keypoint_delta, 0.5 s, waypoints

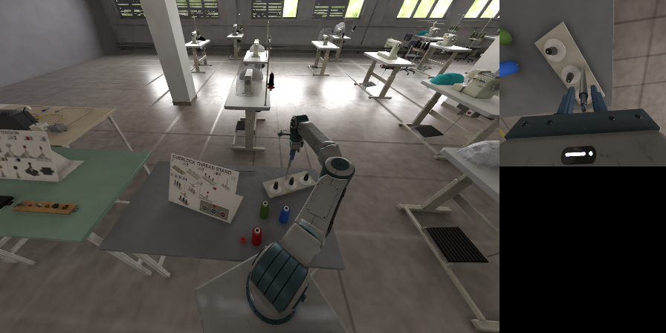R 250 644 755, 0 100 0, 11 0 99, 30. Base. Head -27 44. Camera 867, 0 70 72, 100 0 0

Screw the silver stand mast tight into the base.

R501500500544500518454500481 B500500500 E500500
